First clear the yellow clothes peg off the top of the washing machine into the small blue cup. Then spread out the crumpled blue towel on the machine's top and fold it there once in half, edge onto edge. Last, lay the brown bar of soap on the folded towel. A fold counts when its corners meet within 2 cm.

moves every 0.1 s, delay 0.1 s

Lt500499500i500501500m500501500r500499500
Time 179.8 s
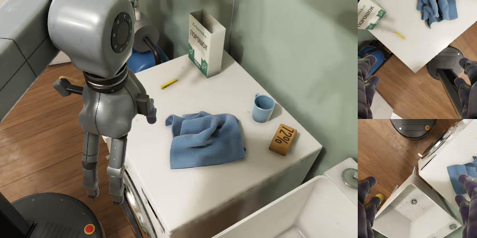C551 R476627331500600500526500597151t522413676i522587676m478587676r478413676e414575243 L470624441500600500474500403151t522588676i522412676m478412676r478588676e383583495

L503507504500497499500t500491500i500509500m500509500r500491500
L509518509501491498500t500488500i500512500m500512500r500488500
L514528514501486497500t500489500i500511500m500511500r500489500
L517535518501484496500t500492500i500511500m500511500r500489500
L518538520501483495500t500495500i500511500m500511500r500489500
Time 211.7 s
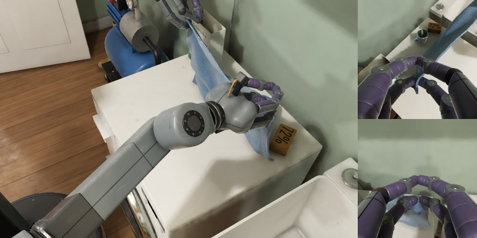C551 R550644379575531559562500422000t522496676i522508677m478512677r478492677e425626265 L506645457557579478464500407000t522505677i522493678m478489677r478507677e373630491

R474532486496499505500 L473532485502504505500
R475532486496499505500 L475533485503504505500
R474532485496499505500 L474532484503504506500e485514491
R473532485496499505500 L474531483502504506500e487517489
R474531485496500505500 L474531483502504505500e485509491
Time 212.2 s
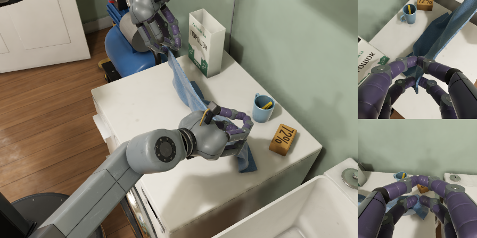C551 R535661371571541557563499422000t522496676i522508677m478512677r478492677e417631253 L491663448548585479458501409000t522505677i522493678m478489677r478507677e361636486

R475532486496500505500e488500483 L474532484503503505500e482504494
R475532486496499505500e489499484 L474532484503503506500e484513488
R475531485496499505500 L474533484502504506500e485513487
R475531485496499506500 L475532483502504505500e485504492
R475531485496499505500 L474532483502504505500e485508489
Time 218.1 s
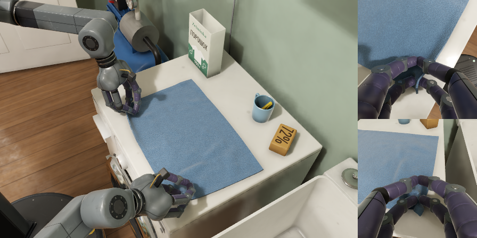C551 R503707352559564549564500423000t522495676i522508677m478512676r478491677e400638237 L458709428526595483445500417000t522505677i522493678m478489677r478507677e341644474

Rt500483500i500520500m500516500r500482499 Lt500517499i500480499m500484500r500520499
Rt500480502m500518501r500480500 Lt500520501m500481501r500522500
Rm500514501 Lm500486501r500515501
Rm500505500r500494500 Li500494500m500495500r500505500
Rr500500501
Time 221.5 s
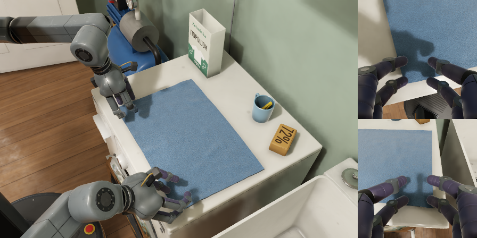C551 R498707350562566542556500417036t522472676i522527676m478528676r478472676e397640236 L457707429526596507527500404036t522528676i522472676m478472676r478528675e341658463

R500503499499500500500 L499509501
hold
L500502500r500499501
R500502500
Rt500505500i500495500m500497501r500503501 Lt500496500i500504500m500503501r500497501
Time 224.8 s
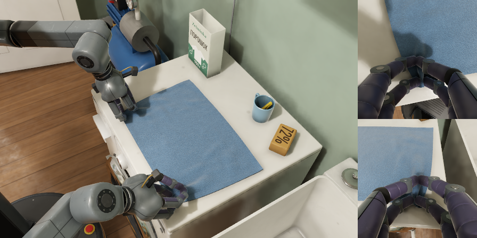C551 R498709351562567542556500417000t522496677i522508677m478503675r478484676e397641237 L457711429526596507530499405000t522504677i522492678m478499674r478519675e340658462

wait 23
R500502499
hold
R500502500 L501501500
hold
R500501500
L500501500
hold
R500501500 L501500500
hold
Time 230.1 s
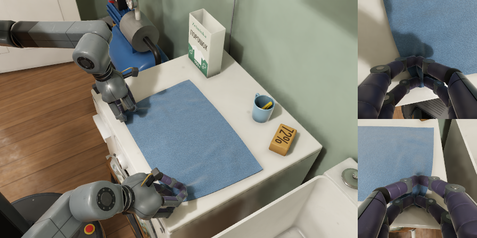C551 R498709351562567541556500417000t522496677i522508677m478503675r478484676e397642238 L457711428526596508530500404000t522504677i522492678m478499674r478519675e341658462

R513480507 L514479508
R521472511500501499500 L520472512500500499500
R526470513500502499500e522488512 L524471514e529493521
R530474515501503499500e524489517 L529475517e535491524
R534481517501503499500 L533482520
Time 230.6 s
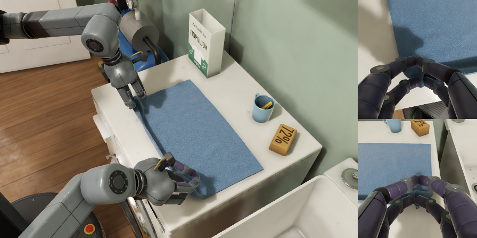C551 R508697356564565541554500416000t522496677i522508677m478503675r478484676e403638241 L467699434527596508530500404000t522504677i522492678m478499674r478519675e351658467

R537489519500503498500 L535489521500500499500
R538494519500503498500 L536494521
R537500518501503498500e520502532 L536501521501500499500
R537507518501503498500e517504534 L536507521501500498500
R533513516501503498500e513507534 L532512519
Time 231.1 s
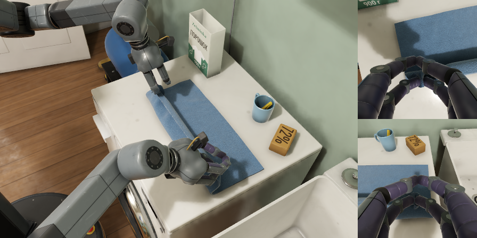C551 R528693367567564538549500413000t522496677i522508677m478503675r478484676e416637257 L486695446528596508530500405000t522504677i522492678m478499674r478519675e369657474

R528514514501503498500e510507532 L527514517
R522513510 L522513513
R517509507500502499500 L516510509
R509505502 L508505505
R503502499 L501502502
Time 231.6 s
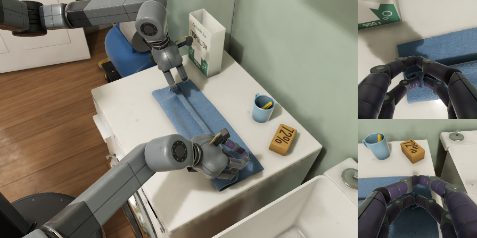C551 R541699374570562536546501411000t522496677i522508677m478503675r478484676e421640273 L499701453529595508530499405000t522504677i522492678m478499674r478519675e379656475

R500501498500500499500
R499500498
hold
hold
hold
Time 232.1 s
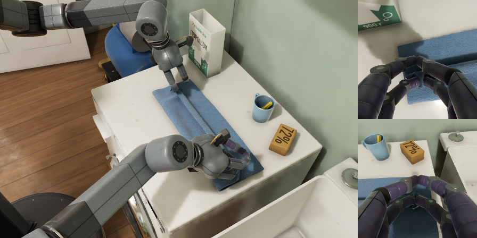C551 R541699374570562536545500411000t522496677i522508677m478503675r478484676e421640274 L500701453529595508530499405000t522504677i522492678m478499674r478519675e379656475

hold
hold
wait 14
R504505501 L503505502e502503498
R509509504 L508508505e505504497
R512510505 L511509507
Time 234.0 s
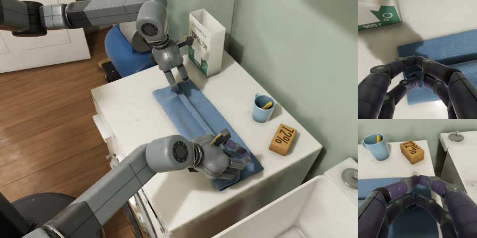C551 R542700374570561536545500411000t522496677i522508677m478503675r478484676e421641275 L500702454529595508530499405000t522504677i522492678m478499674r478519675e379657474

R513507506 L512508507
R512505505 L511506506
R509502504 L509503505
R505500501 L504502503
R502500499
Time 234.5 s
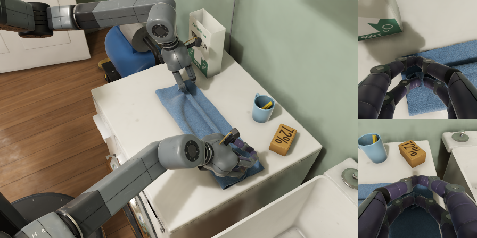C551 R548703378570562536546500411000t522496677i522508677m478503675r478484676e423641283 L507705457529595508530499405000t522504677i522492678m478499674r478519675e384657474

hold
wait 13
Rt500527483i500459474m500467478r500538479 Lt500473483i500541473m500530479r500465482
Rt500512491i500477486m500484489r500524489 Lt500488491i500524485m500514490r500477490
Rt500490498i500503496m500508499r500503498 Lt500510498i500498496m500490500r500496499
Rt500485499i500516499m500521501r500492500 Lt500519499i500484498m500478502r500505501
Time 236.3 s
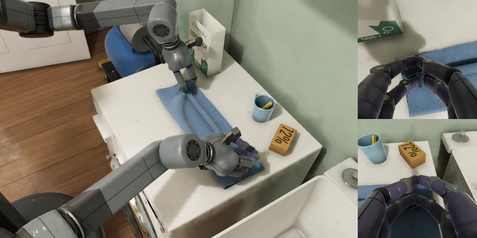C551 R549703378570562536545500411000t522496676i522508677m478503675r478484676e423641284 L507706458529595508530499405000t522504676i522492677m478498674r478519675e384657474

Rt500482501m500522502r500490501 Lt500518500i500483500m500476502r500507501
Ri500514502m500517502r500489501 L499500499t500512501m500480502r500508502
Rm500506501r500496501 Lm500493501r500504501
Lm500500501r500501500
Rm500499500 Lm500503500
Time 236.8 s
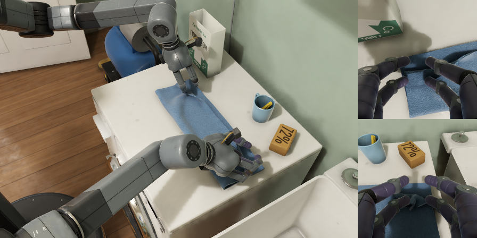C551 R549703378570562536545500411029t522476676i522524676m478525676r478475676e423641284 L507706458529595509530500405029t522524675i522476676m478473676r478525676e384657474

Lm500502500r500499500
hold
hold
R503494502 L503494501
R506487503 L506487503
R505478502e507487498 L505478503
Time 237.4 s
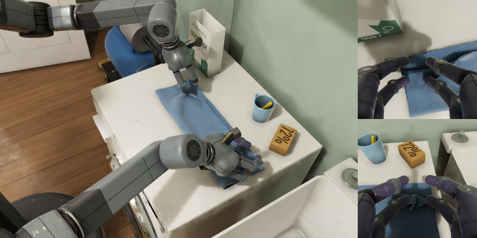C551 R549703378570562536545500411030t522475676i522524676m478525676r478475676e424640284 L507705458529595509530500405029t522524676i522476676m478475676r478524676e385656474

R502472500e507484492 L501472501
R500469500e506485491 L500469499
R499470500e505487492 L499470499
R499475499e504488493 L500474500
R500480500 L500480500
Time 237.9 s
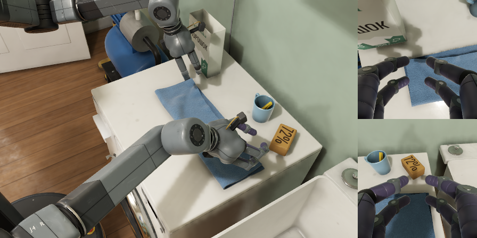C551 R550688379570561536545500411030t522475676i522524676m478525676r478475676e427633281 L508690458529595509530500405029t522524676i522476676m478475676r478524676e388653477

R500489501 L500489501
R500496500
L500500500
hold
R499499499 L502500498t500505500i500495500m500496500r500505500
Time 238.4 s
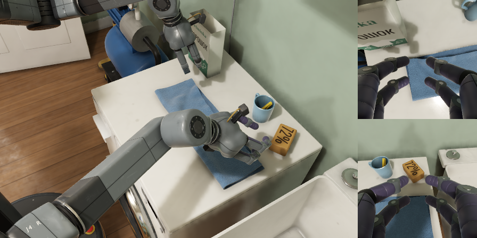C551 R550683379570562536545500411030t522475676i522524676m478525676r478475676e427630280 L508685459529595509530500405029t522524676i522476676m478475676r478524676e390651478

R493495493500499500500 L511499490500496499500t500513500i500487500m500487500r500513500e513503496
R486491486 L522497481499493499500t500521500i500479500m500479500r500521500e526501494
R482488480500499500500 L530496472498491499500t500519500i500480500m500480500r500520500e535487499
R480487478500498500500 L534496470497489499500e539476503
R479486479500497500500 L533497472497488499500e538485495
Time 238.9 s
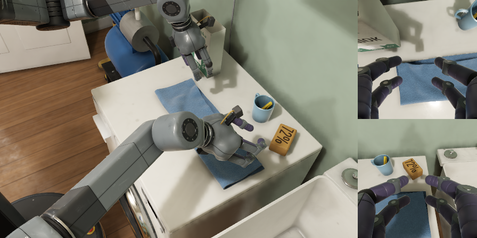C551 R545679374570561536546500411030t522475676i522524676m478525676r478475676e425630271 L517684451529595510538498408067t522544676i522458676m478458676r478542676e400649476

R479487480 L531497473497489498500e536501482
R479486480500498500500 L533497471497489498500e535509473
R477485478500498501500 L536497469497488498500e537509467
R476484476500498501500 L538497466497488498500e538501468
R476485476500497500500 L538496464497488498500e539489473
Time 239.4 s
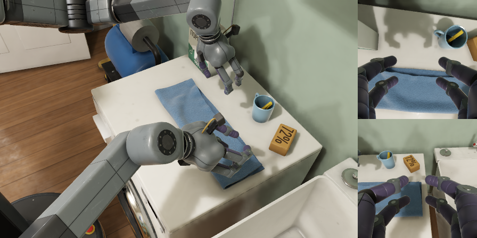C551 R533671362569561539550500413030t522475676i522524676m478525676r478475676e419627253 L536683436528595512558493419077t522548676i522452676m478452676r478548676e422648466

R475486476500497500500 L538496465497488498500e538481477
R475487476500497501500 L538496467497487498500e536480474
R475488476499497501500 L538496467497487498500e535480469
R475488476499497501500 L538497466497488497500e533480466
R474490475499496502500 L537500466497488497500e530479464
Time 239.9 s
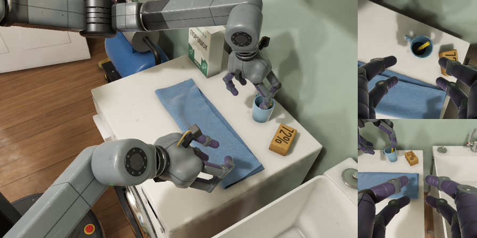C551 R520664349567561542554499416030t522475676i522524676m478525676r478475676e408622237 L557681418526596514576489436077t522548676i522452676m478452676r478548676e444638450

R473491475500495502500 L536505468497489498500e528475462
R474492476500496502500 L532512471498493498500e523476464
R477493479499497502500 L525518477e517482468
R482494484499497501500 L519521483e511488473
R486495487499497501500 L515520487e509489476
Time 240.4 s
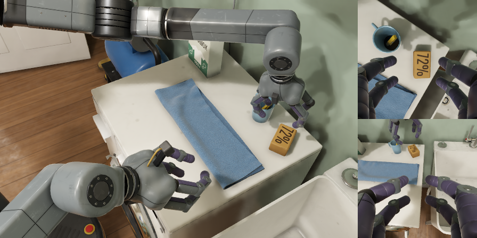C551 R506659336562563546560500420030t522475676i522524676m478525676r478476676e395615223 L575685402525596515585485449077t522548676i522452676m478452676r478548676e458625429

R490498491 L510515491500500499500e506492481
R495499496 L505507496e502496492
hold
hold
hold
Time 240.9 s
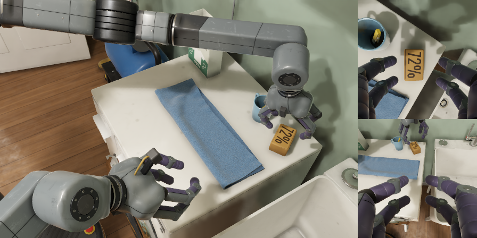C551 R501658332560564547562500421030t522475676i522524676m478525676r478476676e390613220 L580691398526595515585485449077t522548676i522452676m478452676r478548676e461621421

hold
hold
L500500498
hold
hold
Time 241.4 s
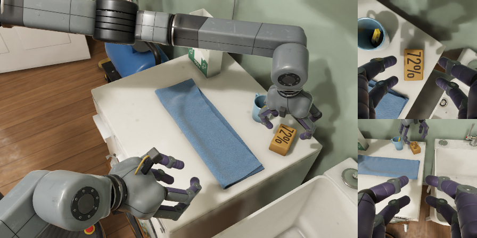C551 R501658332560564547562500421030t522475676i522524676m478525676r478476676e390613220 L580691398526595515585484449077t522548676i522452676m478452676r478548676e461621421

hold
L499514501500499500500
L499528501
L499534501
L500531500
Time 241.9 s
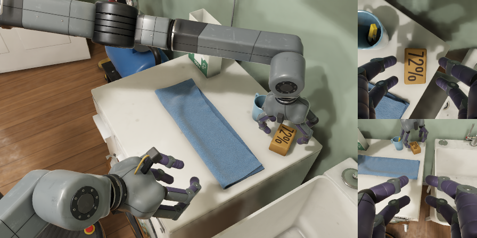C551 R501658332560564547562500421030t522475676i522524676m478525676r478476676e390613220 L580699398526595515585485450077t522548676i522452676m478452676r478548676e461622419

L500525500
L500517500
L500509500
hold
hold
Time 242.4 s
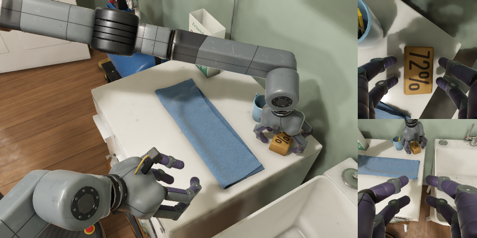C551 R501658332560564547562500421030t522475676i522524676m478525676r478476676e390613220 L580709398526595515585485450077t522548676i522452676m478452676r478548676e461623413

hold
hold
hold
L500500501
hold
L500499501
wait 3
Lt500491500i500508500m500508500r500492500
Lt500488500i500512500m500512500r500488500
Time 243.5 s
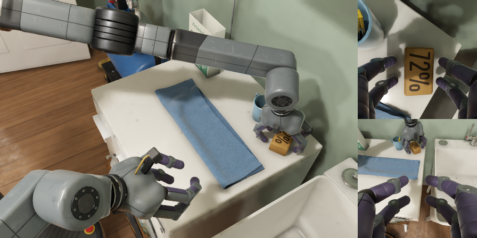C551 R501658332560564547562500421030t522475676i522524676m478525676r478476676e390613220 L580709399526595515585485450077t522548676i522452676m478452676r478548676e461623413

Lt500488500i500512500m500512500r500488500
Lt500488500i500512500m500512500r500488500
Lt500497499i500504499m500505499r500495499
Lt500487496i500518495m500519494r500482495
Lt500477492i500533488m500534487r500468488
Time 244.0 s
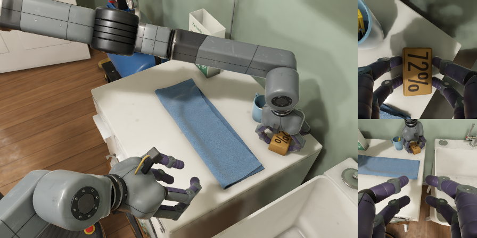C551 R501658332560564547562500421030t522475676i522524676m478525676r478476676e390613220 L580709399526595515585485450052t522535676i522464676m478463677r478535676e461623413

Lt500472490i500539485m500541484r500461485
hold
Lm500539485
Lr500463486
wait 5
L499498500
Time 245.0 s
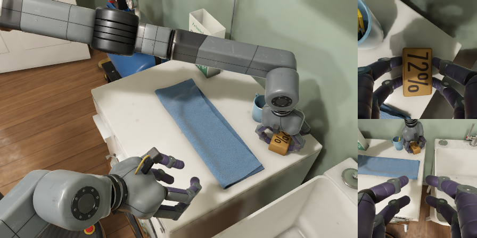C551 R501658332560564547562500421030t522475676i522524676m478525676r478476676e390613220 L580709399526595515585485450049t522534675i522466675m478465675r478533675e461623413

hold
hold
L500499499
L500497499
L497487497
L493475496
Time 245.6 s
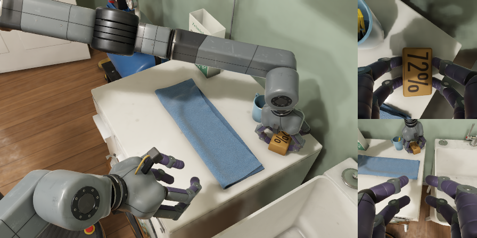C551 R501658332560564547562500421030t522475676i522524676m478525676r478476676e390613220 L580709399526595515585485450049t522534675i522466675m478465675r478533675e461624414

L486465497
L480461499
L473470503499504500500
L465484508499509501500e482507550
L458494513500511502500
